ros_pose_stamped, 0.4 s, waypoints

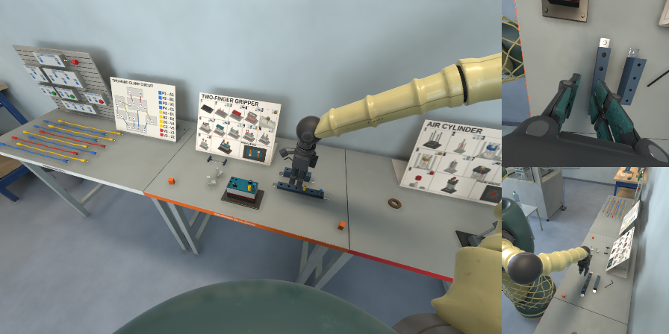R 623 -247 121, 0 0 -100, 84 -55 0, 28. Base. Head -6 45. Camera 131 -9 705, 70 -7 -71, -11 -99 0
pose: {position: {x: 0.6228, y: -0.2474, z: 0.1208}, orientation: {x: -0.880, y: -0.475, z: -0.003, w: 0.000}}
gripper: {position: 0.0279}
base: {forward: 0.0000, left: 0.0000, turn_left: 0.000}
head: {pan: -0.106, tilt: 0.790}

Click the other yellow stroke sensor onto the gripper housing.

pose: {position: {x: 0.6220, y: -0.3212, z: 0.0888}, orientation: {x: -0.917, y: -0.399, z: -0.002, w: 0.001}}
gripper: {position: 0.0298}
